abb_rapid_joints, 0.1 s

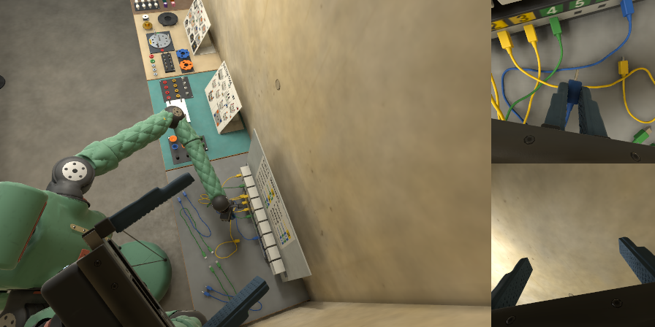R joints 113 1 0 83 42 -102 31, 635 -122 2211, 77 64 0, 59 -72 -36, 110. L joints 62 55 -91 113 48 -63 56, 711 247 974, 33 -7 -94, -20 -98 0, 15. Torso joints 931. Base. Camera 636 -172 2463, 9 45 -89, 100 -1 10
T_ROB_R: MoveAbsJ [112.7,1.3,0.3,82.9,41.8,-101.8,30.8], vmax, fine, tool0;
T_ROB_R: g_MoveTo 110.0;
T_ROB_L: MoveAbsJ [62.3,54.7,-91.0,112.8,47.8,-62.9,56.4], vmax, fine, tool0;
T_ROB_L: g_MoveTo 14.7;
Set_torso [931.2];
Set_base [0.0,0.0,0.0];

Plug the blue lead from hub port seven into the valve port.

T_ROB_R: MoveAbsJ [112.9,1.3,0.2,82.8,41.8,-101.8,30.8], vmax, fine, tool0;
T_ROB_L: MoveAbsJ [62.6,53.7,-88.5,112.2,47.2,-69.4,70.0], vmax, fine, tool0;
T_ROB_L: g_MoveTo 0.0;
Set_torso [930.1];
